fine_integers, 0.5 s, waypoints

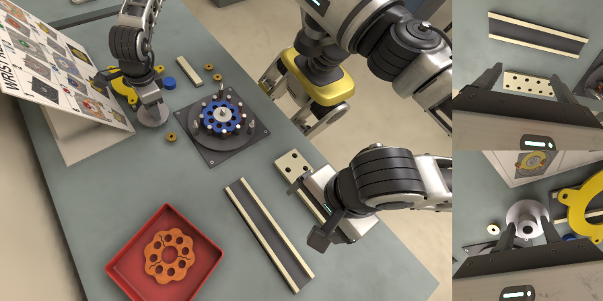R 523 -36 50, 0 0 -100, 12 -99 0, 52. L 324 400 132, 0 0 -100, 11 -99 0, 99. Base. Camera 547 384 566, -27 -37 -89, -89 45 8
52251,-3580,4987,31361,1821,-16,5210,32394,40018,13195,-31342,-1808,16,9945,0,0,0

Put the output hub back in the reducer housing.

52264,-3582,6583,31345,1889,11,41,32408,40015,13197,-31338,-1810,13,9945,-8,-1,4
